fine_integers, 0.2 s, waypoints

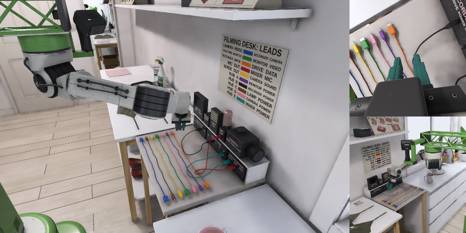R 828 86 901, 12 40 -91, 96 -28 0, 24. Base. Camera 473 -799 1492, 30 82 -48, 94 -35 -1
82810,8551,90141,-22701,-17045,-5038,2389,0,0,0

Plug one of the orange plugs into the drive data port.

82288,11214,88402,-21491,-18290,-4769,2389,6,2,-1
